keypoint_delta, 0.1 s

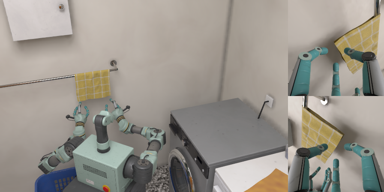R -266 1129 1842, -48 -31 82, -15 95 27, 50, tips 0 -33 146, 29 17 146, -29 17 146. L -480 1138 1821, -9 -34 94, 3 -94 -34, 50, tips 0 33 147, 28 -17 147, -28 -17 147. Camera 2064, -1 50 86, 100 2 0

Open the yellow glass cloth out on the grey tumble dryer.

R500500501501497498500505500t500500500i500500500m500500500 L511488530485500497480500497t500500500i500501500m500501500
